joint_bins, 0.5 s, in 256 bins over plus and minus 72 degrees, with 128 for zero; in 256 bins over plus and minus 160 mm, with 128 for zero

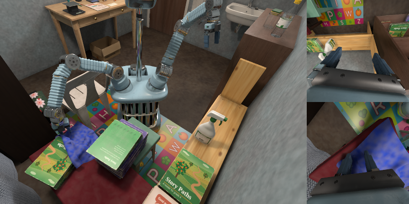R joints 49 35 16 89 -33 51 -35, 455 -537 487, -1 1 -100, -31 95 1, 39. L joints -4 -27 -3 74 -33 110 10, 206 452 1010, 29 17 -94, -50 87 0, 94. Torso joints 253. Camera 1108 -85 1476, -66 14 -73, 13 99 7

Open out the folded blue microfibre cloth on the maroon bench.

128 130 127 128 127 126 129 106 128 128 128 128 128 128 128 255 128
